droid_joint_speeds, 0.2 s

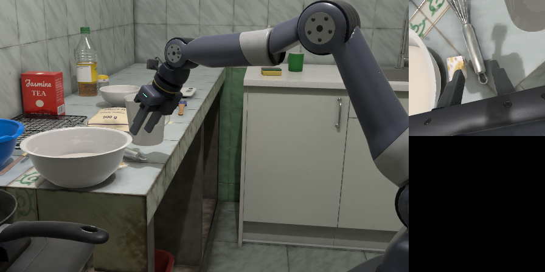R joints -19 41 56 5 52 2, 682 234 970, 47 24 -85, 29 -95 -11, 42. Torso joints 384. Camera -316 819 1283, 76 -59 -28, -61 -79 1

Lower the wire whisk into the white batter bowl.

[0.00, 0.11, -0.07, 0.03, -0.03, -0.06, 0.62, 0.000]
